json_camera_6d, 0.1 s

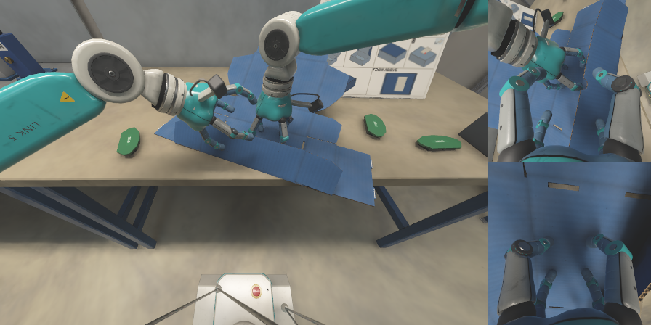R 67 -69 438, 0 64 77, -88 36 -30, 63, tips 0 -40 123, 40 0 123, 0 37 123, -39 0 123. L -13 -89 353, 75 13 65, 39 71 -59, 90, tips 0 52 124, 52 0 123, 0 -52 124, -74 0 120. Base. Head 0 50. Camera 1106, 0 -64 -77
{"right": {"position": [0.067, -0.069, 0.438], "rotation": [0.466, 0.679, -0.568, -0.885, 0.357, -0.299], "gripper": 0.063, "thumb": [0.000, -0.040, 0.123], "index": [0.040, 0.000, 0.123], "middle": [0.000, 0.037, 0.123], "ring": [-0.039, 0.000, 0.123]}, "left": {"position": [-0.013, -0.089, 0.353], "rotation": [0.539, -0.694, -0.478, 0.393, 0.709, -0.586], "gripper": 0.090, "thumb": [0.000, 0.052, 0.124], "index": [0.052, 0.000, 0.123], "middle": [0.000, -0.052, 0.124], "ring": [-0.074, 0.000, 0.120]}, "base": [0.000, 0.000, 0.000], "head": [0.000, 0.874]}

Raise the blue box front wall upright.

{"right": {"position": [0.068, -0.061, 0.446], "rotation": [0.466, 0.679, -0.567, -0.885, 0.361, -0.294], "gripper": 0.066, "thumb": [0.000, -0.039, 0.124], "index": [0.037, 0.000, 0.124], "middle": [0.000, 0.039, 0.124], "ring": [-0.039, 0.000, 0.123]}, "left": {"position": [-0.019, -0.082, 0.340], "rotation": [0.532, -0.695, -0.484, 0.391, 0.708, -0.588], "gripper": 0.090, "thumb": [0.000, 0.052, 0.124], "index": [0.052, 0.000, 0.123], "middle": [0.000, -0.052, 0.124], "ring": [-0.077, 0.000, 0.118]}, "base": [0.000, 0.000, 0.000], "head": [0.000, 0.873]}
